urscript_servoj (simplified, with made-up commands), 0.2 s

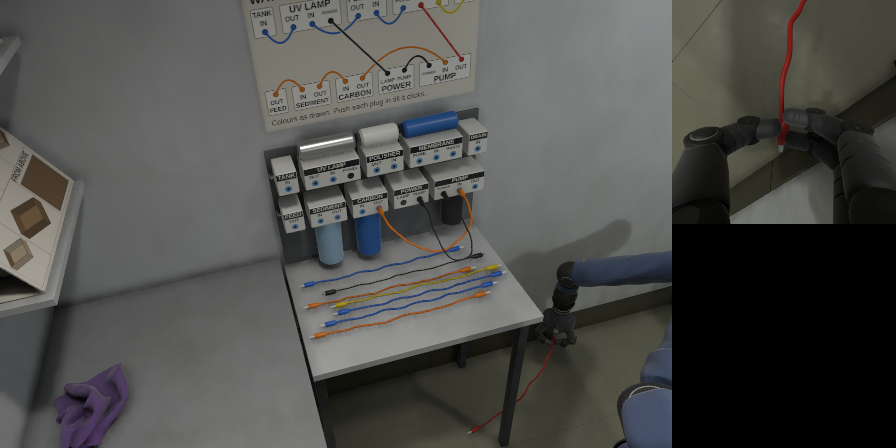R joints 70 108 -103 99 -55 0 86, 291 -890 193, 3 -2 -100, 100 -9 3, 2, tips 0 -15 158, 15 7 161, -15 12 160. Torso joints 143. Base. Camera 328 638 1883, 38 -70 -61, -91 -41 -9
servoj([1.2185, 1.8857, -1.8038, 1.7257, -0.9578, 0.0051, 1.4962])
rq_move(252)
set_thumb([0.000, -0.015, 0.158])
set_index([0.015, 0.007, 0.161])
set_middle([-0.015, 0.012, 0.160])
set_torso([0.143])
set_base([0.000, 0.000, 0.0000])

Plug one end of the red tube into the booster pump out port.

servoj([1.2267, 1.9367, -1.7281, 1.7898, -1.0514, 0.0109, 1.4493])
rq_move(255)
set_thumb([0.000, -0.002, 0.150])
set_index([0.015, -0.006, 0.153])
set_middle([-0.015, 0.001, 0.154])
set_base([0.000, 0.000, -0.0004])
